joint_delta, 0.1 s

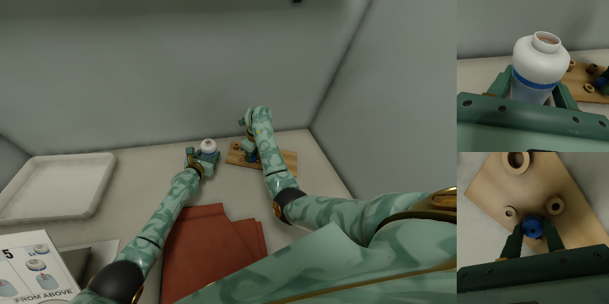R joints 31 0 11 82 124 136 94, 495 -298 27, 0 0 -100, 40 -92 0, 36. L joints 33 -11 -40 50 46 -8 147, 579 -140 41, 70 -65 -30, -68 -74 0, 63. Torso joints 368. Base. Camera 126 -30 600, 58 -25 -77, -39 -92 0

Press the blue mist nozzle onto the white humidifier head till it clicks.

R501500500499500499500465 L500500500500500500500490 B500500500
